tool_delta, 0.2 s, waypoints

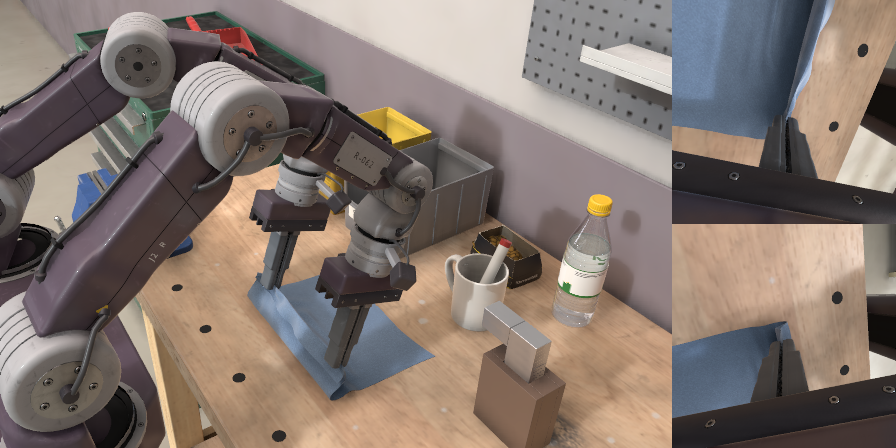R 4 646 658, -28 94 -19, -78 -33 -53, 2. L -99 644 823, -28 94 -19, -78 -34 -53, 2. Camera 1582, 0 55 84, 100 0 0

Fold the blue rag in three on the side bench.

R500497500499500500498 L500497501498500500501
